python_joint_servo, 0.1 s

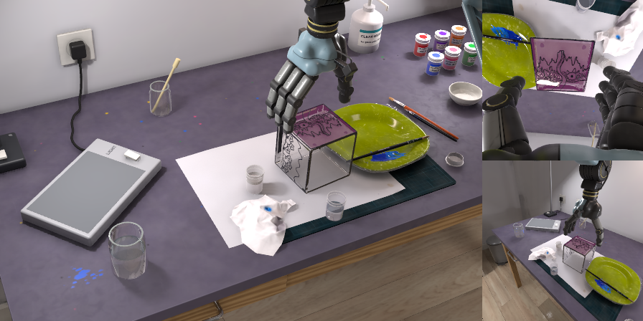R joints 20 59 12 71 -13 51 -100, 869 -182 168, 0 0 -100, -10 100 0, 143, tips 0 -84 176, 30 82 178, 0 82 178, -30 82 178. Torso joints 598. Camera -116 493 1000, 68 -35 -64, -44 -90 3
arm.servo_j([0.341, 1.025, 0.214, 1.247, -0.233, 0.894, -1.749])
arm.gripper.move(0.143)
arm.move_thumb(0.000, -0.084, 0.176)
arm.move_index(0.030, 0.082, 0.178)
arm.move_middle(0.000, 0.082, 0.178)
arm.move_ring(-0.030, 0.082, 0.178)
torso.move(0.598)

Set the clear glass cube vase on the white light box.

arm.servo_j([0.341, 1.028, 0.213, 1.246, -0.234, 0.891, -1.748])
arm.gripper.move(0.144)
arm.move_index(0.030, 0.083, 0.178)
arm.move_middle(0.000, 0.083, 0.178)
arm.move_ring(-0.030, 0.083, 0.178)
